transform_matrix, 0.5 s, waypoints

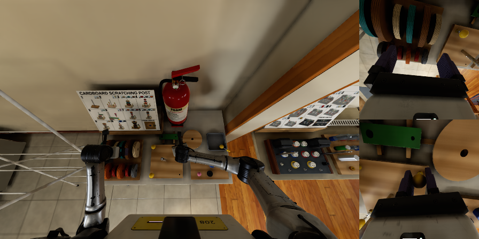R 340 3 44, 38 10 -92, 28 -96 1, 28. L 288 347 189, 14 1 -99, 1 -100 0, 94. Base. Head 0 69. Camera 216 0 872, 36 0 -93, 0 -100 0
right matrix: 0.882 0.277 0.382 0.340 0.260 -0.961 0.098 0.003 0.394 0.013 -0.919 0.044; gripper: 0.028
left matrix: 0.990 0.014 0.139 0.288 0.014 -1.000 0.006 0.347 0.139 -0.005 -0.990 0.189; gripper: 0.094
base: 0.000 0.000 0.000
head: 0.001 1.201

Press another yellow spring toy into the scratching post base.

right matrix: 0.882 0.278 0.380 0.340 0.260 -0.960 0.100 0.003 0.393 0.010 -0.920 0.047; gripper: 0.000
left matrix: 0.990 0.014 0.139 0.287 0.013 -1.000 0.007 0.347 0.139 -0.005 -0.990 0.189
